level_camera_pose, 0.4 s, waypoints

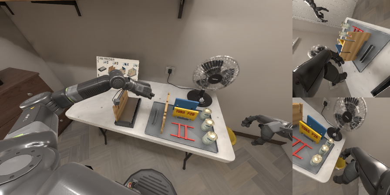R 442 413 184, 0 100 0, 28 0 96, 68, tips 15 6 124, 24 88 126, 7 89 125, -10 40 66, -21 39 60. L -6 425 433, 19 81 56, -94 -1 34, 28, tips 15 -25 124, 24 -68 126, 6 -68 126, -10 -40 66, -21 -39 59. Base. Head 20 43. Camera 645, -1 71 70, 100 1 0
R610603296500600500528500596068t500500500i500500500m500500500r500500500l500500500 L498606358519581556406499534028t500500500i500500500m500500500r500500500l500500500 B500500500 E500500

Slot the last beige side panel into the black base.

R611603296500600500528500596067i500501500l501500500 L527607351523580555408500539029t500501501
